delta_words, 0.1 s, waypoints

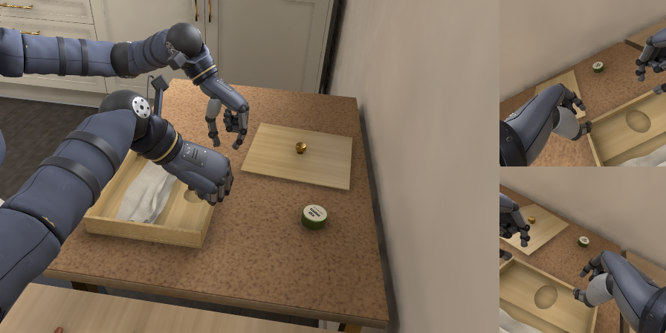R -51 474 546, 3 96 27, 99 0 -11, 13, tips 15 27 124, 15 66 125, 6 43 74, -10 40 66, -22 39 60. L -28 474 704, -5 96 -27, -99 0 17, 13, tips 15 -27 124, 15 -67 125, 7 -44 74, -10 -40 66, -21 -39 59. Base. Camera 557, 3 61 80, 100 -5 0

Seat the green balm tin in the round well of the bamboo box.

R right 1 down 1 tipaway 0 close 1t500500500i500500500m500500500r500500499l500500500 L right 1 down 1 tipaway 0 open 1t500500500i500500500m500500500r500499499l499500500 B501500501
